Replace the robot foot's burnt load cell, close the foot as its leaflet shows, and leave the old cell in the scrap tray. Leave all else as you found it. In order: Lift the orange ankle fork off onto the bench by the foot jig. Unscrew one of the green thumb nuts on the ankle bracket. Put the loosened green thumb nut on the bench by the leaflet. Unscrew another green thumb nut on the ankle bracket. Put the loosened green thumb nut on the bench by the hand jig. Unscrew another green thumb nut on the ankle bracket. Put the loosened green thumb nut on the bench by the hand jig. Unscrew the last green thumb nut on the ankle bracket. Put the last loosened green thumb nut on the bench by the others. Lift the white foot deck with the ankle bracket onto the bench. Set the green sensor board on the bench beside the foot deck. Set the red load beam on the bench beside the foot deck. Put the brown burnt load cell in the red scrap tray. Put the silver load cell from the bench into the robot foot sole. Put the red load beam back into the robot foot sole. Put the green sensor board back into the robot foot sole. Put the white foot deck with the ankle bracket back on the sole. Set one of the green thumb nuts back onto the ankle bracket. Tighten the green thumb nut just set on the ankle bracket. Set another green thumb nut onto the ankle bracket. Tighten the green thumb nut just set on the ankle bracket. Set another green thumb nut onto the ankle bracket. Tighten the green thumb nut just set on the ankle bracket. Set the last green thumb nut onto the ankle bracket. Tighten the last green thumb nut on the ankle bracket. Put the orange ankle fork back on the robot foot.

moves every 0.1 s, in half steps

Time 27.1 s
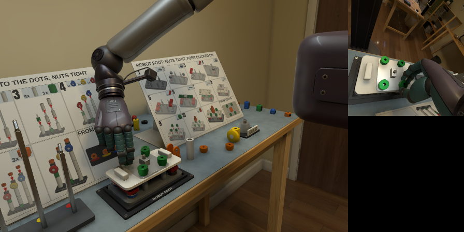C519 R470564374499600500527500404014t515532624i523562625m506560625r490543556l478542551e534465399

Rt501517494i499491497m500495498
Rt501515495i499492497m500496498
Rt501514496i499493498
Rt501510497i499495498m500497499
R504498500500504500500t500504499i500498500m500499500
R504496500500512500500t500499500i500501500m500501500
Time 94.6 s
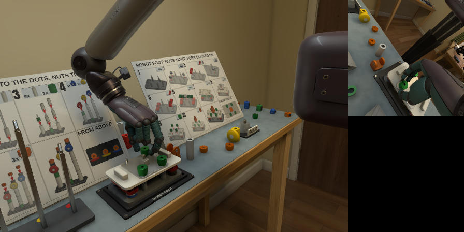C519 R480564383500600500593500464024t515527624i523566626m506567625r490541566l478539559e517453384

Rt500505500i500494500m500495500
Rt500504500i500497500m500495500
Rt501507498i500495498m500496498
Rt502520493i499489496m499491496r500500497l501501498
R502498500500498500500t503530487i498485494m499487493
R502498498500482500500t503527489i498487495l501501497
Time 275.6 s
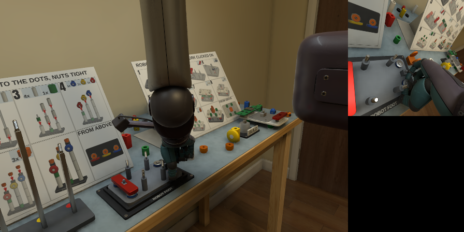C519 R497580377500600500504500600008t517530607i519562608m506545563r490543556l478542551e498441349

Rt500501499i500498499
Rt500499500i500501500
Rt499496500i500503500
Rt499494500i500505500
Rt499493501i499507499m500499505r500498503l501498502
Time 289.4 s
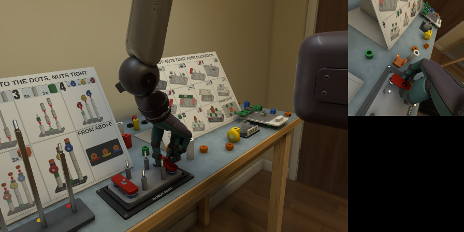C519 R492573383481598494572518567019t515529624i524564625m506564625r490542556l478542551e508433362

R494502500502498482500e486520498
R496500498504498478500
R498500498506498474500
R500502498506498472500
R500502498506500476500
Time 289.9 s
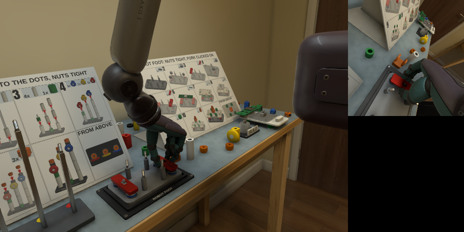C519 R491573383496600497572505569019t515529624i524564625m506564625r490542556l478542551e505437361

R502504498504500484500
hold
hold
hold
hold
R502500500
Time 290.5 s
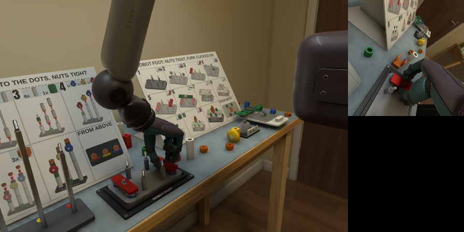C519 R492574382503600499573499569019t515529624i524564625m506564625r490542556l478542551e503440360

Rt501511497i499494499m500494498r500501500
Rt500505499i500498499m500497499
R502498500t500499500i500501500m500501500r500499500
R502496500t500497500i500503500m500503500r500499500
R504494500t500496500i500505500m500505500
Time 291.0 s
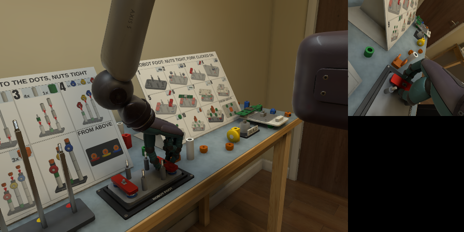C519 R491574382503600499572499569024t515527624i524566625m507566626r490542556l478542551e503440360

R504484500t500487500i500514500m500514500r500500503l500499503
R504472500i500511500m500512500r500499504
R510460508500492500500t500491500i500508500r500497505l501498506
R522454520500482500500t500497500r500499506l500499503
R543452550502468500500l500500503
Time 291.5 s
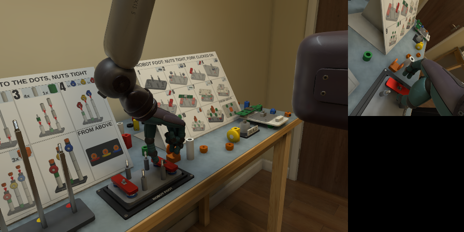C519 R493568384503600499568499573048t515515624i524578625m507578626r490540563l478540556e506435360

R567454581502456502500r500501503l500500502
R589460605502448502500r500500502
R603468617500444502500r500500502
R609476621500444500500l501500501
R611480621500444500500
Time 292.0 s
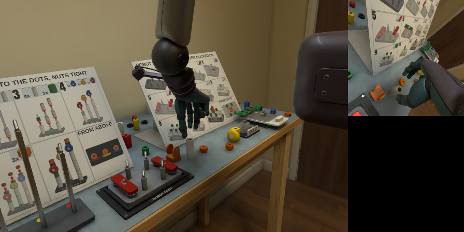C519 R511561406502600501538498593048t515515624i524578625m507579626r490540566l478540558e516425363

R611486619500446500500
R611490617500448500500l500499501
R611494617500448500500
R613496621500448502500
R611496627500446502500
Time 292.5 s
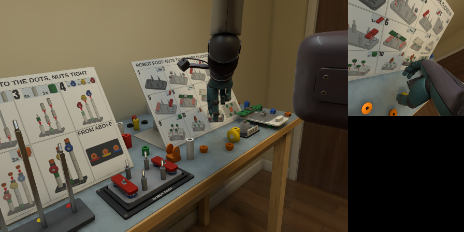C519 R532559430502600501502499600048t515515624i524578625m507579626r490540566l478539560e534423379

R613498629502446504500
R613500631502444504500
R613504629502444504500
R611506629502444504500
R611508629502444504500
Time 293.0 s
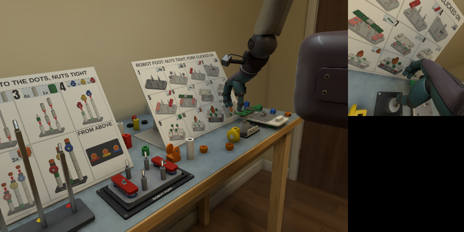C519 R553561455500600500463500593048t515515624i524578625m507579626r490540566l478539560e579429395

R611510627504446502500
R607512621506448502500e748688471
R597516603506454502500e684694466
R571526573504464504500e614664471
R544528540504476504500
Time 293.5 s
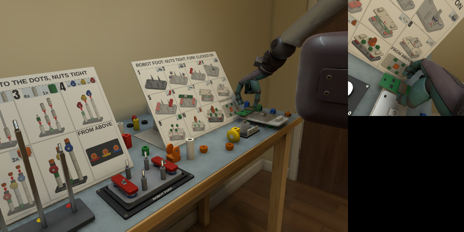C519 R571566475500600501434499575048t515515624i524578625m507579626r490540566l478539560e623461391

R520522516
hold
hold
hold
hold
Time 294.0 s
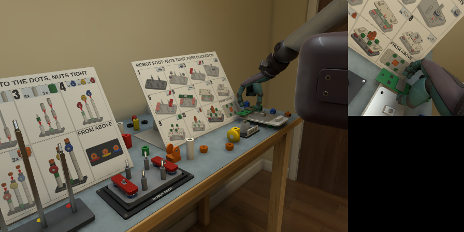C519 R573568477499600502431498573048t515515624i524578625m507579626r490540566l478539560e626469390

R498508496
R496516496498500500500
R496522494
R498520496
R498514496
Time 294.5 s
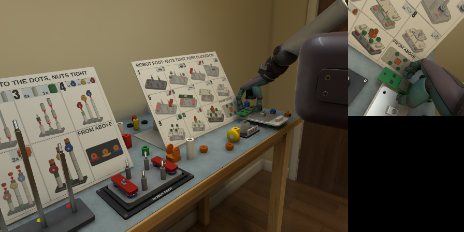C519 R572571476499600501431498573048t515515624i524578625m507579626r490540566l478539560e625471391

hold
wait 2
R500498498
hold
Rt500511500i500490500m500489500
R502496498t500505499i500498500m500497499r500500499
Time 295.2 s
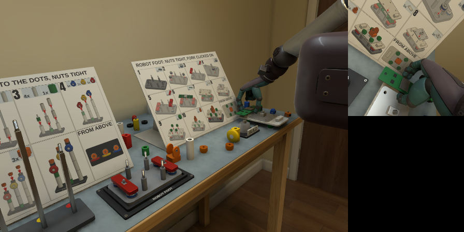C519 R572572476499600501431498573039t515519625i524574625m507574626r490540566l478539560e625472391

Rt500504500i500497500m500496500r501500500
Ri500499500m500499500
Rt500506499i500495499m500495499r500500499l501500499
Rt501513498i499493499m500492498r499500497l501500497
Rt501516497i499492499m499492498
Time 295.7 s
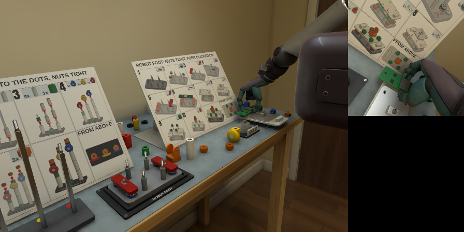C519 R573572476499600501431498573034t515522624i524571625m507571625r490540564l479539558e625472391

Rr500500497
Rt501515497i499492499m499492498r500500497l501501497
hold
Rr500500497
Rr500500497l500500498
hold
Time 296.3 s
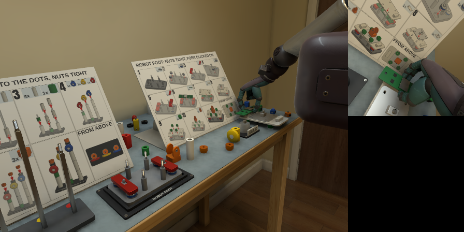C519 R573572476499600501431498573033t515522624i523571626m506571625r490540560l479540554e625472391

Rr500501497l500500498
R500492496
R500484496
R500460496r499501499l500501499
R498430496
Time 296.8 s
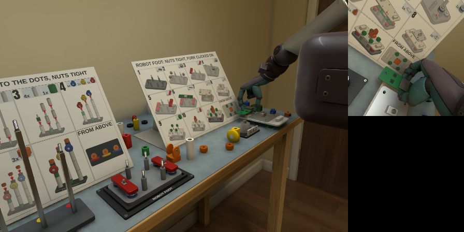C519 R573570476499600501431498573033t515522624i523571626m506570625r490541557l479540552e625470391

R494396492
R486368480t500515496r500502499l500501499
R468362460
R445372433
R421396409
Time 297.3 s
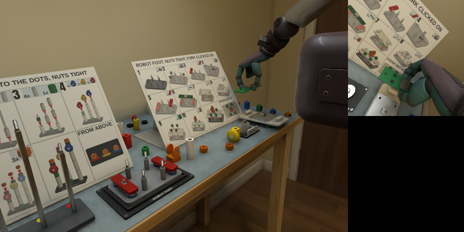C519 R568546471499600501431498573033t514522624i523571626m506571625r490543556l478542551e625449386

R405422387
R395444375
R389460367
R387472365
R386480363
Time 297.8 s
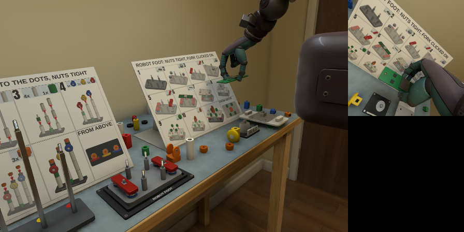C519 R547535448499600501431498573033t514522624i523571626m506571625r490543556l478542551e610423380

R386486363
R386490363
R388494363
R388496363
R387500365
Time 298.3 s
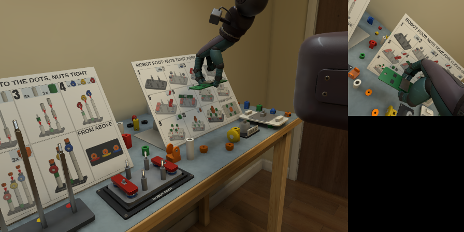C519 R523533421499600501431498573033t514522624i523571626m506571625r490543556l478542551e577405373

R387504365
R387510365
R387516365
R387524365
R389536367
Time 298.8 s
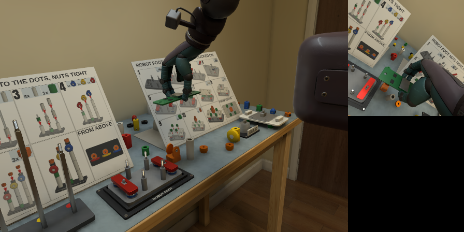C519 R500536394498600501432498573033t514522624i523571626m506571625r490543556l478542551e547402359

R397556375
R411578391500502500500
R433604415
R457626444
R476630468500500500500
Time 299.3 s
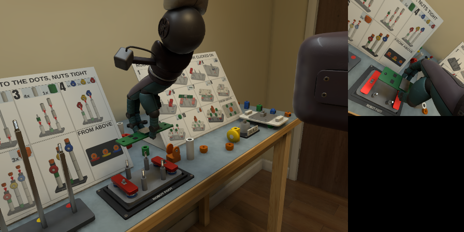C519 R482552374499600501432499573033t514522624i523571626m506571625r490543556l478542551e519415353

R490614484
R498582492
hold
R504518498
hold
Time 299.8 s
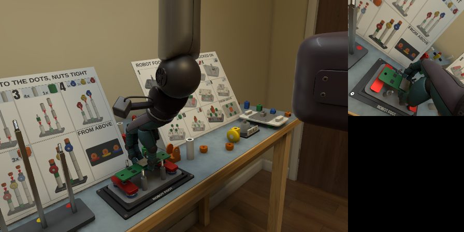C519 R480568372499600501432499573033t514522624i523571626m506571625r490543556l478542551e509430359

hold
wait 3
R504498500
R506500502
hold
hold
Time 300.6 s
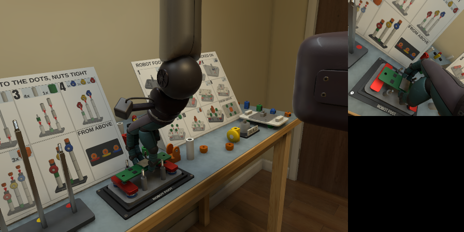C519 R481569372499600501432499573033t514522624i523571626m506571625r490543556l478542551e509430359

hold
hold
R504502498510500510500
R506506494518500520500
R510510490524500528500
R508508490524498528500
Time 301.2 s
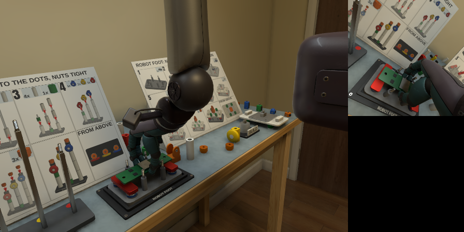C519 R481570372489599510433485573033t514522624i523571626m506571625r490543556l478542551e507435360

R508506494518500520500
R506504496t502515497i499492498
R502502500
R500500502
R498500506500500500500
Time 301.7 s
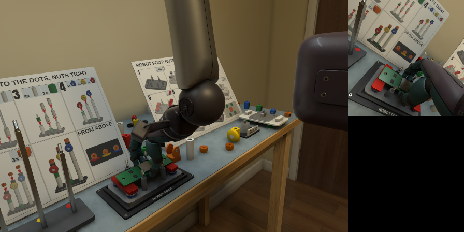C519 R481571372483597516434476571033t515522624i523570625m506570625r490543556l478542551e503441361

R498500506496500498500
R498500506490500492500
R498500504484500486500
R498500504480500480500
R500502504476500478500
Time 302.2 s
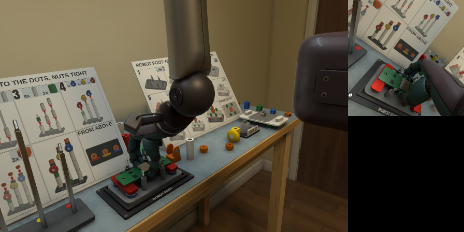C519 R481571372491599507433488573033t515522624i523570625m506570625r490543556l478542551e506437361

R500502502482500484500
hold
R502500500496500496500
hold
hold
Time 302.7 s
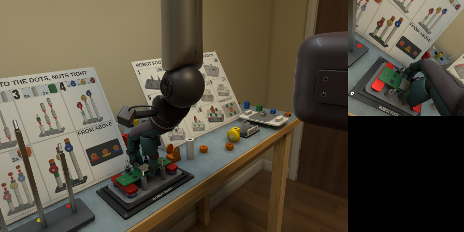C519 R481572372497600501432497573033t515522624i523570625m506570625r490543556l478542551e508434362

hold
Rt501512498i500494499m500495499
R504496500t500504500i500498500m500498500
Rt500499500i500501500m500501500
R504492500t500497500i500503500m500503500
R502482500t500495500i500505500m500505500
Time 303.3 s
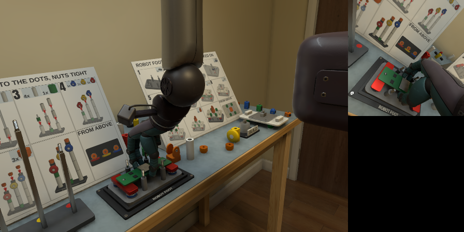C519 R481571372497600501432497573038t514519624i523572625m506572626r490543556l478542551e508434361

R502464500t501483500i500517500m500517500r500498504l500499504
R502430500500504500500t501474500i500527500m500527500r500499504l500499503
R506394502500508500500t501473498i500528498m500529499r500498507l501498506
R512362506500516500500t500482498i500518498r500500504l500499503
R522346514500524500500r500500504
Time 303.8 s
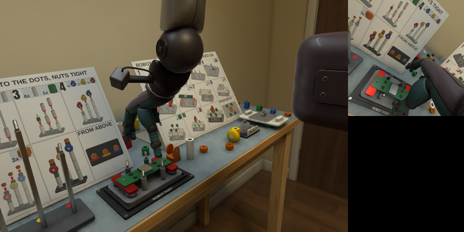C519 R481553373497600502436497577096t515489623i523604624m506605625r490541563l478539556e515419354

R542348534500534500500i500503500r500500502l500500502
R561362553500542500500r500500502
R583386575500546500500
R601410591500548500500r500499501l501500502
R615434603500548500500r500499501
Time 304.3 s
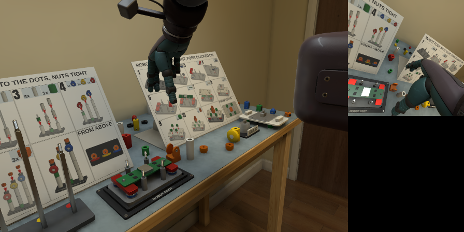C519 R496529386497600503462496592096t515487623i524606624m506606625r490541565l479539559e535399336

R621452611500548500500
R627466613500546500500r500500501
R629474615500544498500
R629482617500542498500
R629488617502540498500
